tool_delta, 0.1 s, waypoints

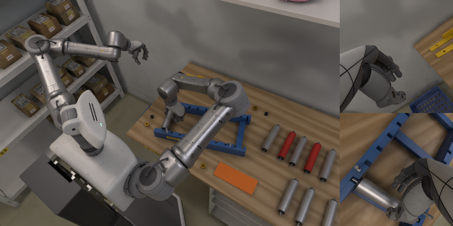R -119 1023 727, -50 85 16, 81 53 -26, 42, tips 14 21 134, 26 80 135, 7 80 135, -11 44 71. L -269 881 1026, 0 100 0, -60 0 -80, 30, tips 15 -27 134, 26 -74 135, 7 -74 135, -11 -43 71. Base. Camera 1103, -10 80 59, 99 12 0

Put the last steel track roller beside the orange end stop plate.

R503503516500500500499t500500500i500500500m500499500r500500500 L500500500500500501501t500500499m500500500r500499499 B500500500
